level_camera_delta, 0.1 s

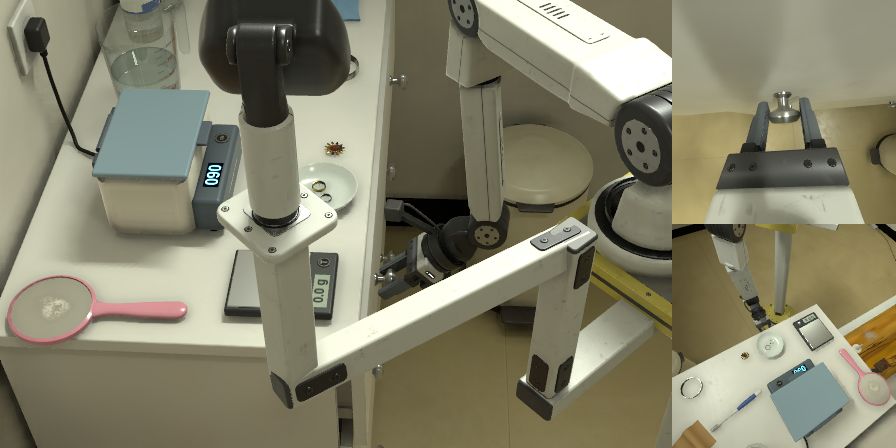R 34 1170 1052, -74 67 6, 8 0 100, 34. Camera 1239, -3 71 71, 100 4 0

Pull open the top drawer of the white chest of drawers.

R518500499500500499490
